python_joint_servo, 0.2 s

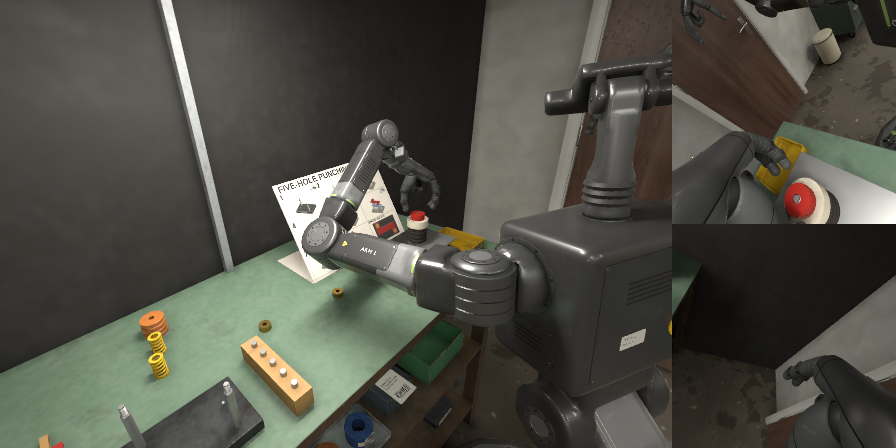R joints 112 76 -42 92 85 -115 13, 382 -483 334, 0 0 -100, 100 0 0, 96, tips 15 -12 123, 23 106 124, 6 106 125, -10 40 67, -21 39 60. L joints 90 32 -47 95 108 -98 -30, 443 93 201, 1 0 -100, 14 99 0, 58, tips 15 -10 124, 24 -83 126, 6 -84 125, -10 -40 66, -21 -39 60. Torso joints 205. Base. Camera -298 551 553, 87 -26 -42, -31 -95 -7
right.servo_j([1.947, 1.319, -0.742, 1.602, 1.478, -2.012, 0.221])
right.gripper.move(0.096)
right.move_thumb(0.015, -0.012, 0.123)
right.move_index(0.023, 0.106, 0.124)
right.move_middle(0.006, 0.106, 0.125)
right.move_ring(-0.010, 0.040, 0.067)
right.move_little(-0.021, 0.039, 0.060)
left.servo_j([1.569, 0.565, -0.812, 1.663, 1.890, -1.716, -0.516])
left.gripper.move(0.058)
left.move_thumb(0.015, -0.010, 0.124)
left.move_index(0.024, -0.083, 0.126)
left.move_middle(0.006, -0.084, 0.125)
left.move_ring(-0.010, -0.040, 0.066)
left.move_little(-0.021, -0.039, 0.060)
torso.move(0.205)
base.move(0.000, 0.000, 0.000)

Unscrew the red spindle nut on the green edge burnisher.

right.move_little(-0.022, 0.039, 0.059)
left.servo_j([1.532, 0.576, -0.821, 1.687, 1.871, -1.701, -0.526])
left.gripper.move(0.059)
left.move_ring(-0.010, -0.040, 0.065)
